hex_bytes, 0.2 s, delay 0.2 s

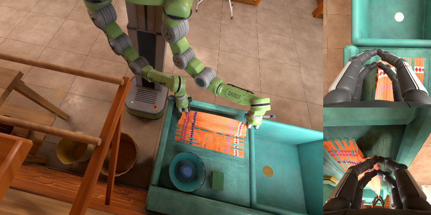R 198 854 365, 35 93 -14, 22 6 97, 0, tips 19 -3 147, 18 7 148, -18 5 148, -18 -6 148. L 592 852 279, 38 92 -9, -22 0 -98, 0, tips 18 5 148, 18 -5 149, -18 -6 148, -18 9 148. Camera 938, 5 91 40, 100 -6 0

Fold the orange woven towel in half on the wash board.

7AF7347448318097FCFF58008008008008008008008008008008008008528C67377FC854803FFF800800800800800800800800800800800800
